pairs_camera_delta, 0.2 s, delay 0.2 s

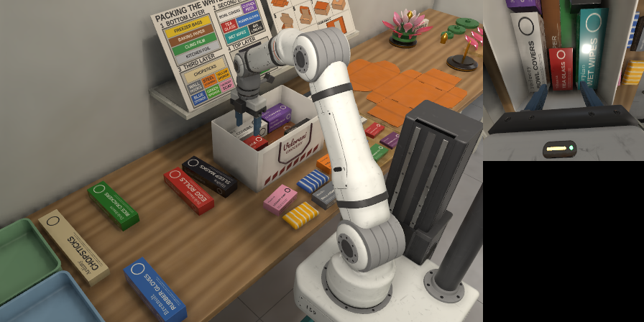R 21 -109 1355, 0 76 65, 71 46 -53, 65. Base. Camera 986, 0 -76 -65

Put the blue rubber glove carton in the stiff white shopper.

position x=-43 y=+38 z=-84 rotation rx=-0.4 ry=-11.2 rz=-9.6 grip=+7
